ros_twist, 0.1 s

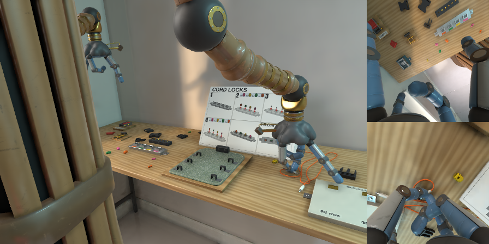R 481 -500 17, 4 -3 -100, 81 -59 5, 0, tips 0 -12 175, -26 0 113, -1 5 177, -146 0 157. L 577 340 344, 0 0 -100, 0 -100 0, 195, tips 0 110 179, 144 0 159, 0 -110 179, 26 0 114. Base. Camera -325 -431 419, 89 36 -27, 36 -93 -8

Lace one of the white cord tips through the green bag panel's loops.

right_twist: {linear: {x: 0.007, y: 0.019, z: -0.002}, angular: {x: 0.00, y: 0.01, z: 0.13}}
right_gripper: {position: 0.000}
right_thumb: {thumb_x: 0.000, thumb_y: 0.035, thumb_z: -0.017}
right_index: {index_x: 0.000, index_y: 0.000, index_z: 0.000}
right_middle: {middle_x: 0.008, middle_y: 0.024, middle_z: 0.008}
right_ring: {ring_x: 0.000, ring_y: 0.000, ring_z: 0.000}
left_twist: {linear: {x: 0.000, y: 0.000, z: 0.000}, angular: {x: 0.00, y: 0.00, z: 0.00}}
left_gripper: {position: 0.195}
left_thumb: {thumb_x: 0.000, thumb_y: 0.000, thumb_z: 0.000}
left_index: {index_x: 0.000, index_y: 0.000, index_z: 0.000}
left_middle: {middle_x: 0.000, middle_y: 0.000, middle_z: 0.000}
left_ring: {ring_x: 0.000, ring_y: 0.000, ring_z: 0.000}
cmd_vel: {linear: {x: 0.000, y: 0.000}, angular: {z: 0.00}}
